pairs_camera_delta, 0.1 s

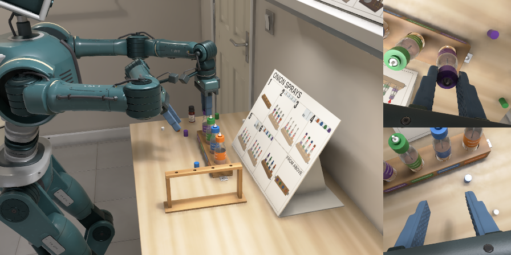R -48 -13 1374, 56 76 32, 2 38 -93, 49. L 52 -60 1487, 4 90 44, -31 -40 86, 26. Base. Camera 1575, -4 -90 -44

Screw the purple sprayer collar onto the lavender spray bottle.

R: position x=+19 y=-13 z=+50 rotation rx=+0.9 ry=+6.9 rz=-9.8 | L: position x=+0 y=+0 z=+0 grip=-26 | base forward=+0 left=+0 turn_left=+0.0
